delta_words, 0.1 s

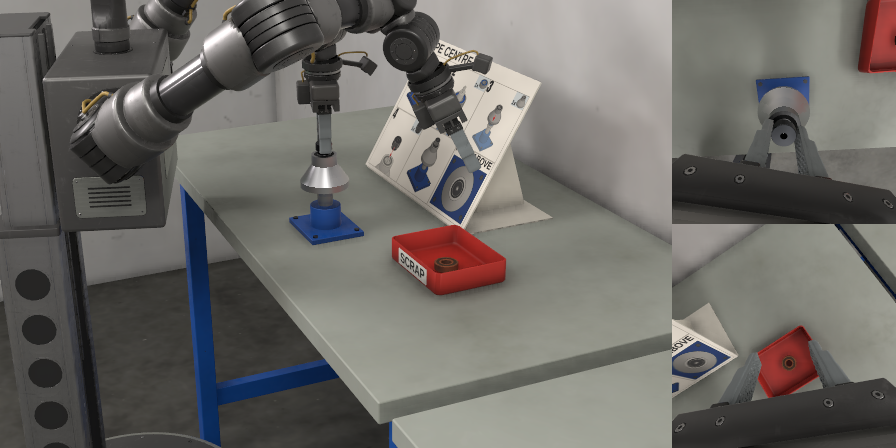R 199 550 1610, 44 90 2, 4 0 -100, 62. L -32 589 1809, 0 100 0, 10 0 -99, 29. Base. Camera 754, -1 38 92, 100 2 0

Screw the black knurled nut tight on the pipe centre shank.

R right 0 L left 1 open 15 B500500500
